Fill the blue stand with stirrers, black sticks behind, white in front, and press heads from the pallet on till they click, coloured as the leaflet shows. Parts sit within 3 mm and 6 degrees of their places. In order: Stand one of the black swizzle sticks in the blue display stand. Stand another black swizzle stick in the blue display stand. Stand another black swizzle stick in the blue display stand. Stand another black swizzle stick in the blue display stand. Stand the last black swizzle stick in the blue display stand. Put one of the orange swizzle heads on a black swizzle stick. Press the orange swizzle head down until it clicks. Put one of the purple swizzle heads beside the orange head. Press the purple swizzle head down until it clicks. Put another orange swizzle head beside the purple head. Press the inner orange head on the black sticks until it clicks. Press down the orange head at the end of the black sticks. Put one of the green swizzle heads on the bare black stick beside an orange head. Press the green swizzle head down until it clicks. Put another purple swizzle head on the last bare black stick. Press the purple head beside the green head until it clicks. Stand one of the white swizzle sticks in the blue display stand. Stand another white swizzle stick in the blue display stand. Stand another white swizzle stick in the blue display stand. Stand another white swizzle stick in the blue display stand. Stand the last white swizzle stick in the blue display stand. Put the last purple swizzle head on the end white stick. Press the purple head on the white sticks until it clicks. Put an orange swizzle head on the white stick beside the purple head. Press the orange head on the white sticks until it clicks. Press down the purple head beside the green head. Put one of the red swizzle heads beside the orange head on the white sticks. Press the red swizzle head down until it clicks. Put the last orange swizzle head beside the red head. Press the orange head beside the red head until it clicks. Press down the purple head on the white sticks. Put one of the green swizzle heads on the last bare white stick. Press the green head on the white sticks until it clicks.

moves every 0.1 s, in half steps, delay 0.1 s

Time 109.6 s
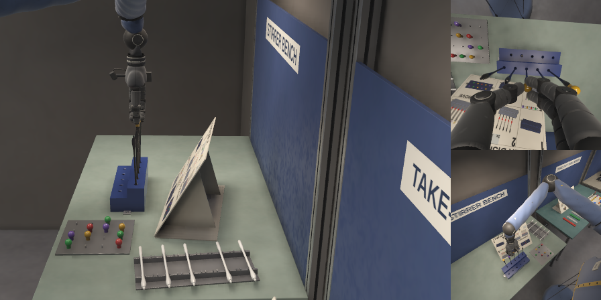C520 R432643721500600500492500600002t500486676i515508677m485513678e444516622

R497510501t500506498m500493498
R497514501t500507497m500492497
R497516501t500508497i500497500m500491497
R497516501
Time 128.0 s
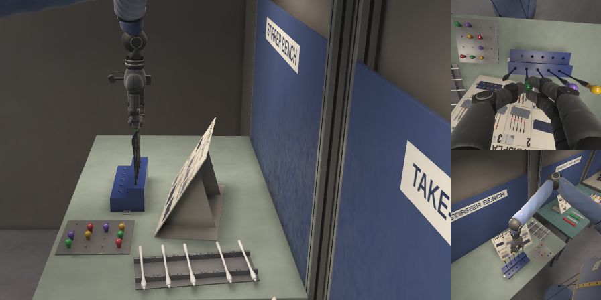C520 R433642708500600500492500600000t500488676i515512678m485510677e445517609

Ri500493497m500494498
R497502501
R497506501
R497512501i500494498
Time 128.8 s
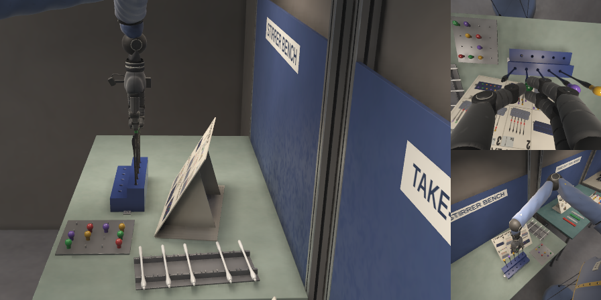C520 R433645708500600500492500600000t500489675i515511677m485508676e445518609

hold
R496506500e501502503
R497504498m500496499
Rt500504499i500497499m500499500
Rt500497500i500502500m500505501
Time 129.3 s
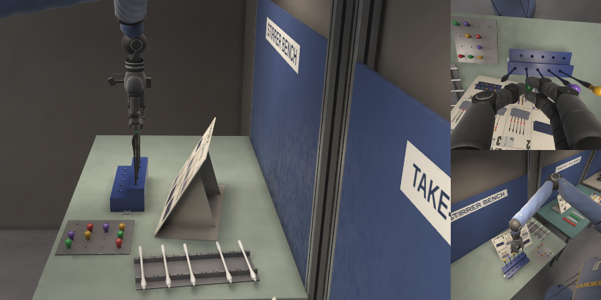C520 R434644708500600500492500600000t500489675i515511677m485508676e445517609

Rt500493501i500506501m500508501
Rt500492501i500506501m500509501
Ri500506501m500510502
Rt500498501i500505502m500509503
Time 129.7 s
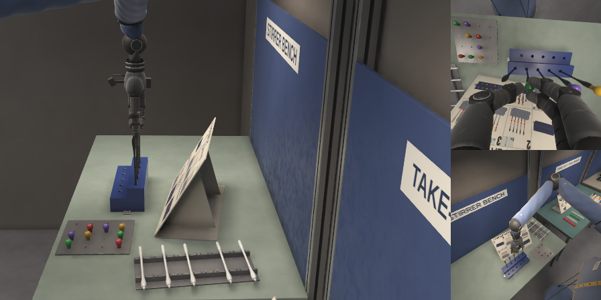C520 R433645708500600500492500600009t500482676i515515677m485513676e445518609

R497498501m500508503
R497490501t500499500i500504502m500509503
R496474500i500504501m500509502
R494458494t500496500i500506500m500509501
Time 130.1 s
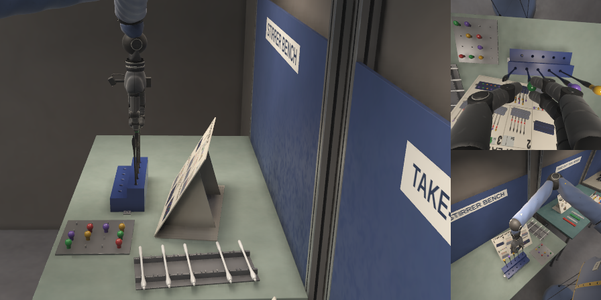C520 R434643708500600500492500600017t500481677i515519679m485520679e445516609

R488442472t500497500i500503500m500502500
R481440445i500500499m500498499e491462439
R473460413m500496499e491472414
R470488391e494494398
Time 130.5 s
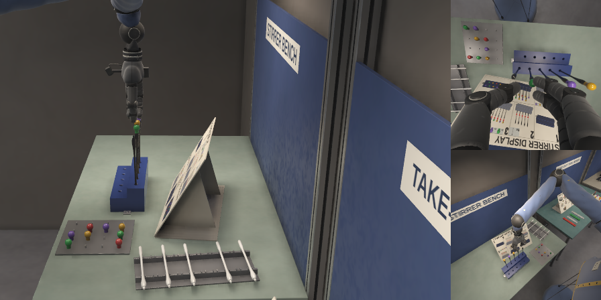C520 R431633700501600500492500600023t500478677i515522678m485524679e443509596

R470524388i500499500e499520398
R470552395e501538410
R473576406m500499500e503554423
R474588416e504562429
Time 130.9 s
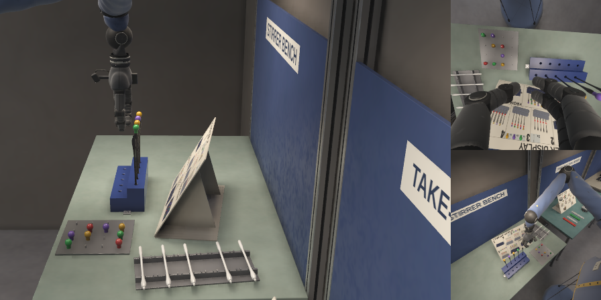C520 R425639677500600501492499600022t500478677i515521678m485522678e443515577

R476596424e503568442
R480600431e502572448
R481606436e502578453
R483610442e500582456
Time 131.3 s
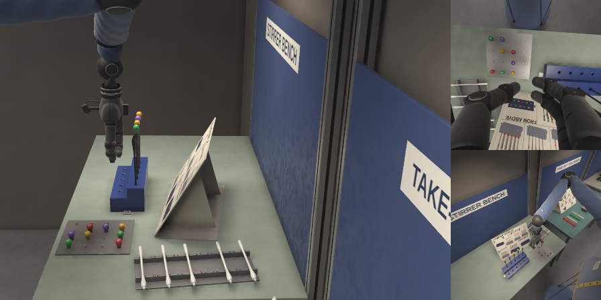C520 R421660661500600500492500600021t500478677i515521678m485521678e444529567

R484614447e499582462
R486614455e498582471
R490602469e499576478
R490594478
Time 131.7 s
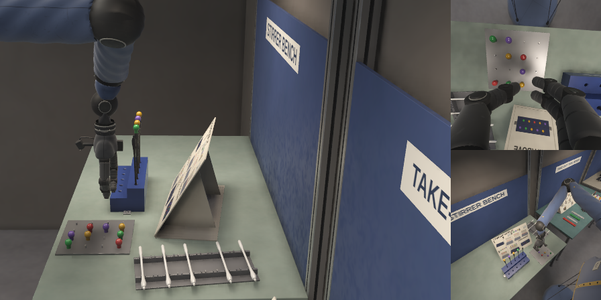C520 R419685650500600500492500600021t500478677i515521678m485521678e444546562

R493574489
R496552495e495550488
R497526501e495536485
Re496516486
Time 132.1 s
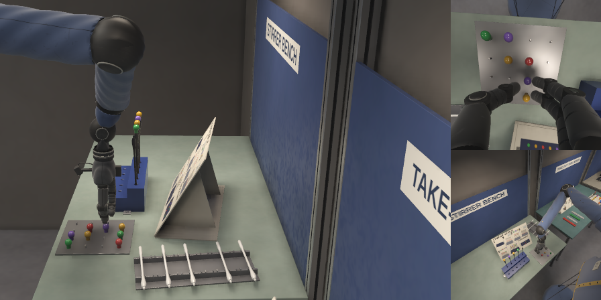C520 R418700648500600500492500600021t500478677i515521678m485521678e443557561

hold
hold
R496512502
R495526501
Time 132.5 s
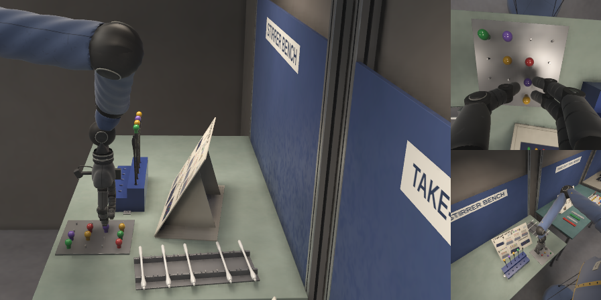C520 R418700648500600500492500600021t500478677i515521678m485521678e443557561

R495530501
R497522501
R497512501
R497506501t500504500i500496500m500495500
